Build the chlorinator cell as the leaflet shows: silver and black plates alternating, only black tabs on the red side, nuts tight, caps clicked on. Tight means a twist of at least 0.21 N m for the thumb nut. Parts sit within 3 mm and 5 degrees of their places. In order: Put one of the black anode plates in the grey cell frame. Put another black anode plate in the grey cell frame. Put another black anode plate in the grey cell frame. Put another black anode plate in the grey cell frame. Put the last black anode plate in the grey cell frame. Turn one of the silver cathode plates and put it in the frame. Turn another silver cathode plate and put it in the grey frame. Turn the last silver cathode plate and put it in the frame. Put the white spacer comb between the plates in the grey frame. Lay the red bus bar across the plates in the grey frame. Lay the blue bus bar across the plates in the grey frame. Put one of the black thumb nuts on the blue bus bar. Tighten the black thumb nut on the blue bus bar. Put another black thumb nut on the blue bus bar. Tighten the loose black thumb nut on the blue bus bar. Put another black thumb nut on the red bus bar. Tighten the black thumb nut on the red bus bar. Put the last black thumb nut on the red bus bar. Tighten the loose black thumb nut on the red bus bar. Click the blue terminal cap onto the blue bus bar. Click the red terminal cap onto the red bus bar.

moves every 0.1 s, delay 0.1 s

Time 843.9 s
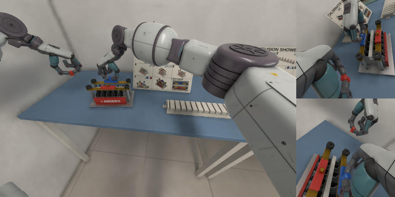C540 R441571382500600500402500521005t525539633i527573635m509556578e553523308 L388561381500600500421500438006t524462633i527427635m509444579e328534266

R500505500
R500505500
R500505500
R500506500
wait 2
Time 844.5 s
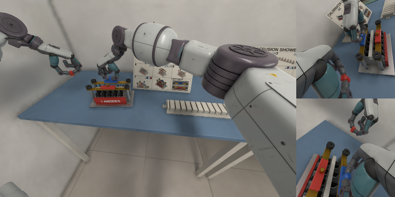C540 R441571382500600500402500521005t525539633i527573634m509556578e553524308 L388561381500600500421500438006t524462633i527427635m509444579e328534266

R500507500
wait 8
R500502501
R500504500
R501506500
hold
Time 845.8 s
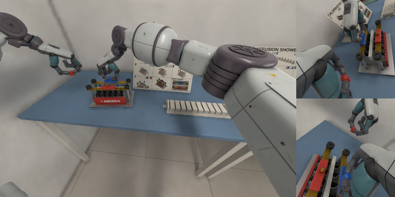C540 R441571382500600500402500521005t525539633i527573634m509556578e553524308 L388561381500600500421500438006t524462633i527427635m509444579e328534266

hold
R501505500
hold
hold
R501504501
hold
R501503501
hold
hold
R501502501
hold
hold
R501501500
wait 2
R500500501
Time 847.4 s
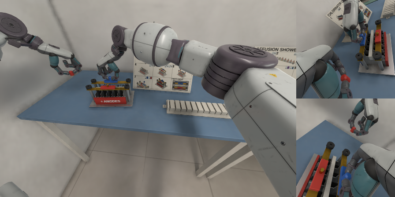C540 R441571382500600500402500521005t525539633i527573635m509556578e553524308 L388561381500600500421500438006t524462633i527427635m509444579e328534266

hold
R501500500
R501500500
hold
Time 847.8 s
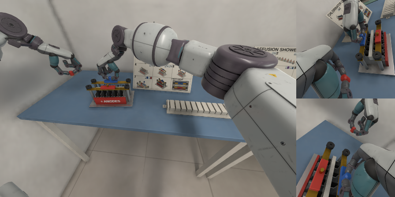C540 R441571382500600500402500521005t525539633i527573635m509556578e553524308 L388561381500600500421500438006t524462633i527427635m509444579e328534266

hold
R500499500
hold
hold
Lt501495498i500504499
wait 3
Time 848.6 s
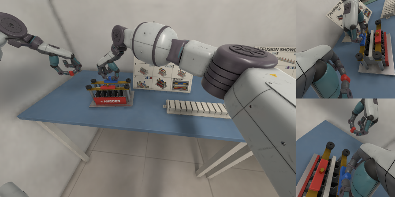C540 R441571382500600500402500521005t525539633i527573635m509556578e553524308 L388561381500600500421500438006t525462633i527426636m509444579e328534266

hold
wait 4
Rt500508497i501493497
Rt500501500i500499500
Rt500499500i500501500
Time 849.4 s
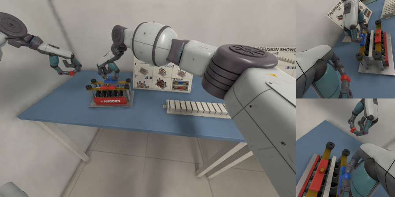C540 R441571382500600500402500521005t525539633i527573635m509556578e553524308 L388561381500600500421500438006t525462633i527426636m509444579e328534266

R500499501
Rt500499499i500501499
hold
Rt500496499i499504499
Rt500492502i499511500m500499506
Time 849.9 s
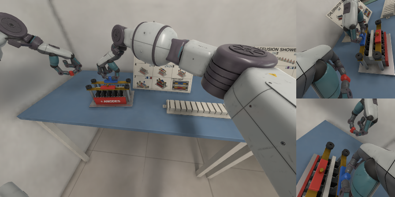C540 R441570382500600500402500521009t525537633i527575635m509556578e553524308 L388561381500600500421500438006t525462633i527426636m509444579e328534266

Rt500491501i499511500m500498509
Rt500496500m500498509
Rt500500499m500500508
Rm500501506
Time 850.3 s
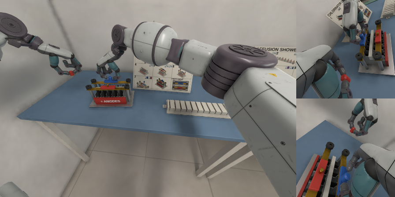C540 R441570382500600500402500521022t525528634i526586635m509554586e553523308 L388561381500600500421500438006t525462633i527426636m509444579e328534266

Rt500502500
Li501505498
Rm500500501
hold
R500497500
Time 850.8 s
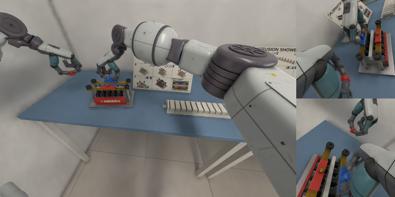C540 R441570382500600500402500521020t525530634i526587635m509555593e553523308 L388561381500600500421500438006t525462633i527426636m509444579e328534266

R500491500
R501482500
R503473499e500484498
R510472499 Le500500499
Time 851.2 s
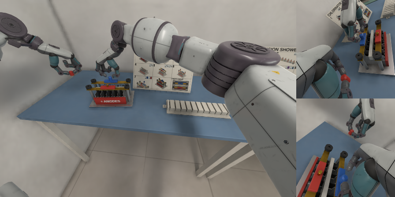C540 R442565382500600500402500521020t525531634i526587635m509554593e553522308 L388561381500600500421500438006t525462633i527426636m509444579e328534266

R521479498500502500500e518486496
R530493498499503500500 Le500505500
R534494499500503500500e532494494
R535504498499503500500 L503502499
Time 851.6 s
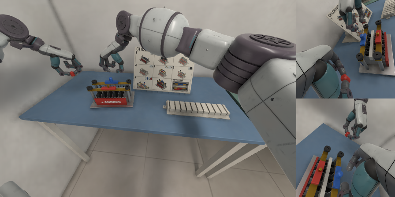C540 R451559382500600500403500523020t525531634i526587635m509554593e559517306 L388562381500600500421500438006t525462633i527426636m509444579e328534266

R534499499500503500500 L508498499500502500500
R534503497499503500500e530501493 L516500494500504500500
R534501498499503500500 L524499493500506500500
R534501498499503500500 L528499492500506500500
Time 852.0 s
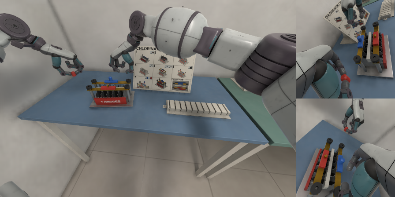C540 R465559381500600500404500528020t525531634i526587635m509554593e573517303 L393561380500600500419500441006t525462633i527426636m509444579e329534267

R535501499e528499490 L530499491500507500500
R535502499500503500500 L530500490500507499500
R535500499500503500500 L530500490500507499500
R534500499499503500500 L529500491500507500500
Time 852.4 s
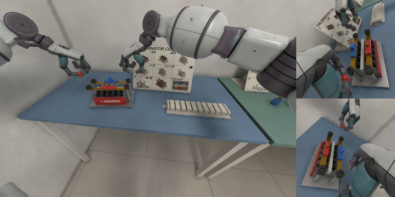C540 R479559380500600500405500532020t525531634i526587635m509554593e585517299 L405560376500600501414500449006t525462633i527426636m509444579e329533269

R534501499499503500500 L530499491499507500500
R535501498500503500500e525499488 L531499491499507499500
R536501498500503500500 L531499490500507499500
R536499498500503500500 L530498490500507500500t501496499i501506497
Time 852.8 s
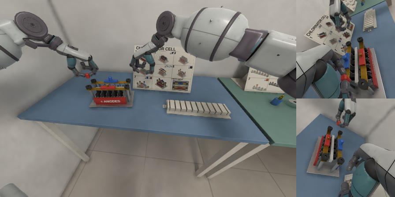C540 R493559379500600500407500536020t525531634i526587635m509554593e596518294 L417560372500600500409500458006t525462633i527426636m509444579e331532273

R534500497499503500500e522501487 L529498491500507500500
R530500498 L528499492499507500500e506498514
R524501498499502499500 L529501491499507499500
R516503499 L528504491500507499500
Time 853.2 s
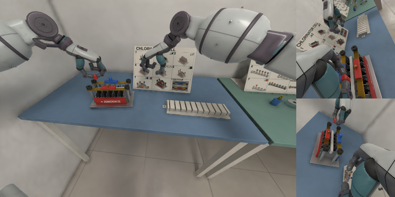C540 R506559378500600500408500539020t525531634i526587635m509554593e605519289 L429560368500600500405500468006t525462633i527427635m509444579e333530279

R507498500 L527506492500506499500
R501500499500500500500 L524510492500505500500
L519511494500504500500
L512508497
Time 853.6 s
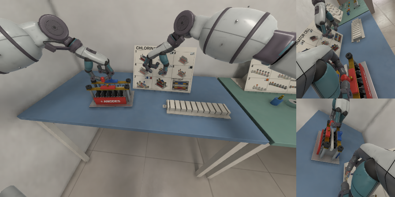C540 R509559378500600500408500540020t525531634i526587635m509554593e608519287 L440563365500600500403500475006t525462633i527427635m509444579e336530284

L506504499
hold
hold
hold
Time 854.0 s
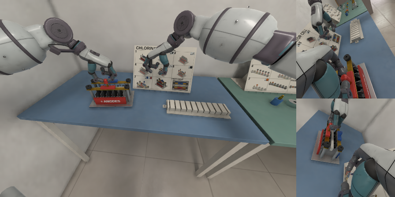C540 R509559378500600499408501540020t525531634i526587635m509554593e608519287 L442564364500600500403500477006t525462633i527427635m509444579e337530285

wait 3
L499502501t500494498i501506497
L499503502t501491497i502509495m500500501
L500504501
L500504500t501490497i502510495
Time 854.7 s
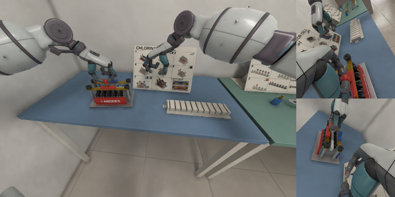C540 R509559378500600499408501540020t525531634i526587635m509554593e608519287 L442565365500600500403500477006t525462633i527427635m509444579e337530285

Lm500500499
L500501500
hold
hold
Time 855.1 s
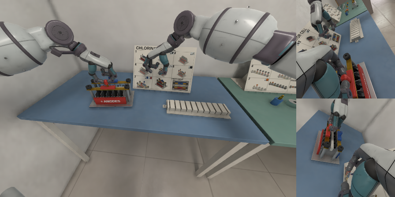C540 R509559378500600499408501540020t525531634i526587635m509554593e608519287 L442566365500600500403500477005t525462633i527427635m509445578e337530285

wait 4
L501501500
hold
L500502500
hold
L500502500
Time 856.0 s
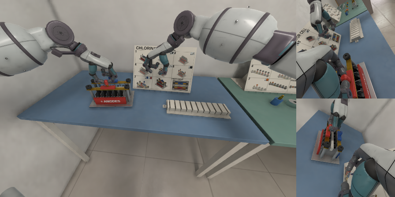C540 R509559378500600499408501540020t525531634i526587635m509554593e608519287 L442566365500600500403500477005t525462633i527427635m509445578e337530285

L500502500
L500502500
L500502500
L499503501
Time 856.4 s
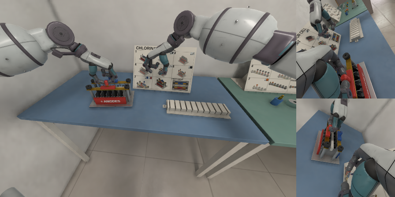C540 R509559378500600499408501540020t525531634i526587635m509554593e608519287 L442567365500600500403500477005t525461633i527427635m509445578e337530285

L499503501
L500503501
L500502500
L500502500
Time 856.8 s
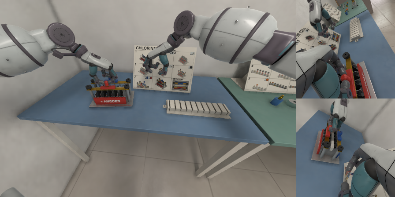C540 R509559378500600499408501540020t525531634i526587635m509554593e608519287 L442568365500600500403500477005t525461633i527427635m509445578e337530285

hold
L500502500
hold
L500502500
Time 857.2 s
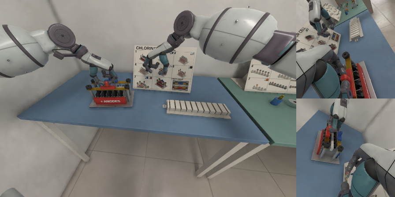C540 R509559378500600499408501540020t525531634i526587635m509554593e608519287 L443569365500600500403500477005t525461633i527427635m509445578e337530285

L500502500
hold
L500502500
L500502500
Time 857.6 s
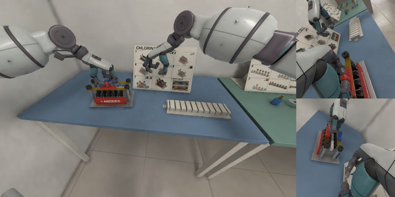C540 R509559378500600499408501540020t525531634i526587635m509554593e608519287 L443569365500600500403500477005t525461633i527427635m509445578e337531285

L500502499
L500502499
L500502500
hold
